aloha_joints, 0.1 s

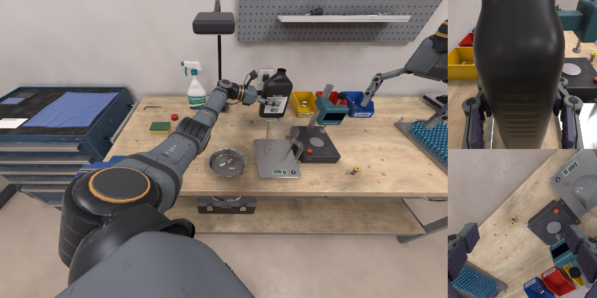R joints 111 -22 2 8 -112 24, 609 20 351, -1 0 -100, 0 100 0, 106. L joints 57 33 31 94 -71 96, 747 385 182, 72 -66 -21, -68 -73 -1, 56. Torso joints 745. Camera 113 60 579, 48 49 -73, 71 -70 0
[0.987, 0.568, 0.540, 1.636, -1.238, 1.667, 0.53, 1.931, -0.387, 0.041, 0.143, -1.946, 0.417, 1.00, 0.745]

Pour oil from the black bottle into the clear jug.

[0.930, 0.577, 0.631, 1.652, -1.217, 1.674, 0.44, 1.946, -0.386, 0.016, 0.147, -1.935, 0.415, 1.00, 0.745]
